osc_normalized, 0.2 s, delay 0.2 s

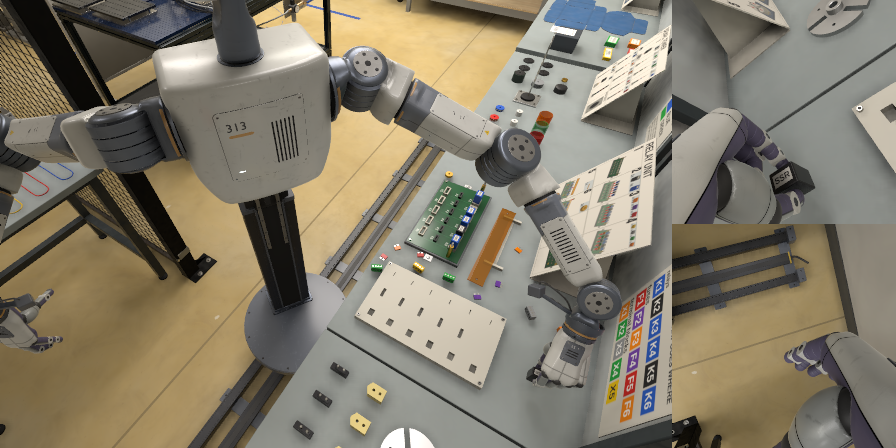R 62 -582 102, -66 24 -71, 67 -24 -71, 96, tips 15 -12 123, 21 106 124, 4 106 125, -13 107 122, -28 104 102. L 633 399 74, 0 0 -100, -61 79 1, 7, tips 15 -32 124, 15 -63 125, 7 -45 62, -10 -43 56, -22 -42 51. Base. Camera 688 -92 910, -58 24 -78, 40 92 -2

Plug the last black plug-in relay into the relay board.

[0.000, 0.000, 0.000, 0.000, 0.000, 0.000, -1.00, 0.000, 0.000, 0.000, 0.000, 0.000, 0.000, 0.000, 0.000, 0.000, 0.000, 0.000, 0.000, 0.000, 0.000, 0.000, 0.000, 0.000, 0.000, 0.000, 0.000, 0.000, 1.00, 0.000, 0.000, 0.000, 0.000, 0.000, 0.000, 0.000, 0.000, 0.000, 0.000, 0.000, 0.000, 0.000, 0.000, 0.000, -0.052, 0.067, -0.013]
